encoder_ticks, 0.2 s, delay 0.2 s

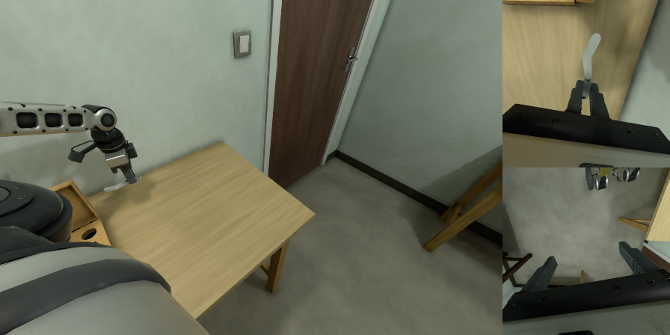R joints 153 63 -110 109 -51 115 -130, 302 -296 466, 0 0 -100, 0 100 0, 110. L joints 58 102 -85 86 99 -64 -42, 257 615 99, 0 1 -100, 42 91 0, 13. Torso joints 456. Base. Head 34 42. Camera 109 47 536, 62 42 -66, 57 -82 0
3786,2768,796,3287,1468,3360,565,110,2706,3207,1075,3031,3169,1324,1569,13,456,0,0,2048,2440,2522

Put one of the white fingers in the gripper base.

3786,2768,796,3287,1468,3360,565,110,2718,3232,1120,3046,3168,1265,1568,0,456,0,0,2048,2440,2520
